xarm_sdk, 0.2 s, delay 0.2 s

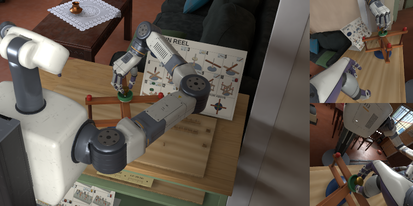R 491 -64 963, 0 0 -100, -85 53 0, 23, tips 15 27 125, 24 65 126, 6 65 126, -10 41 66, -21 39 59. L 457 253 930, -21 -27 -94, -79 62 0, 46, tips 15 -5 125, 15 -89 126, 6 -43 74, -10 -40 66, -21 -39 59. Base. Camera -631 -614 1928, 72 28 -64, 40 -92 6
right.set_servo_cartesian([491.3, -64.3, 963.2, -179.9, -0.1, -122.2])
right.set_gripper_position(203)
right.move_thumb(14.9, 27.2, 124.7)
right.move_index(24.0, 65.0, 125.6)
right.move_middle(6.0, 65.4, 125.8)
right.move_ring(-10.3, 40.5, 66.4)
right.move_little(-21.2, 39.2, 59.4)
left.set_servo_cartesian([456.5, 252.7, 930.4, 179.9, -20.0, -128.2])
left.set_gripper_position(405)
left.move_thumb(15.0, -5.2, 124.5)
left.move_index(15.0, -88.6, 125.9)
left.move_middle(6.4, -43.3, 73.7)
left.move_ring(-9.8, -40.4, 65.7)
left.move_little(-21.2, -38.9, 59.3)
base.move(0.0, 0.0, 0.0)

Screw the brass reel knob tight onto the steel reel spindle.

right.set_servo_cartesian([491.9, -65.2, 962.8, -179.9, -0.2, -139.3])
right.set_gripper_position(46)
right.move_thumb(16.0, 42.1, 121.3)
right.move_index(22.9, 56.7, 123.8)
right.move_middle(6.1, 59.5, 123.1)
right.move_ring(-10.3, 40.5, 62.1)
right.move_little(-20.3, 39.2, 56.3)
left.set_servo_cartesian([456.7, 252.7, 930.4, 179.9, -20.0, -128.2])
left.set_gripper_position(402)
left.move_thumb(15.0, -5.5, 124.6)
left.move_index(14.9, -88.5, 125.9)
left.move_middle(6.4, -43.3, 73.8)
left.move_ring(-9.9, -40.6, 65.4)
left.move_little(-20.9, -39.0, 59.3)
base.move(0.0, 0.1, 0.0)
